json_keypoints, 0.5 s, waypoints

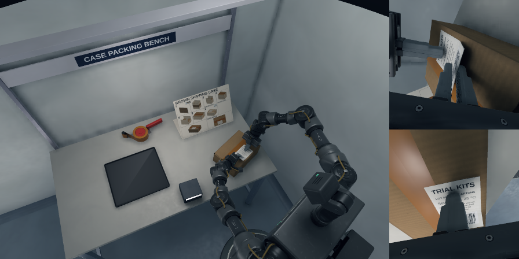R 558 -325 120, -2 34 -94, -100 -5 0, 0. L 551 -242 126, 5 -86 -50, -3 50 -86, 8. Base. Camera 173 530 1649, 40 -39 -83, -68 -73 2
{"right": {"points": [559.8, -366.5, 232.4, 567.6, -324.6, 119.8, 547.6, -325.7, 119.8]}, "left": {"points": [545.0, -138.7, 186.8, 550.7, -235.1, 114.2, 551.4, -249.3, 138.6]}, "base": [0.0, 0.0, 0.000]}

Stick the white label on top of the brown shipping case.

{"right": {"points": [559.2, -364.7, 248.3, 566.8, -323.2, 135.5, 546.6, -324.2, 135.5]}, "left": {"points": [545.2, -102.5, 210.6, 550.2, -190.1, 125.0, 551.6, -217.1, 167.3]}}
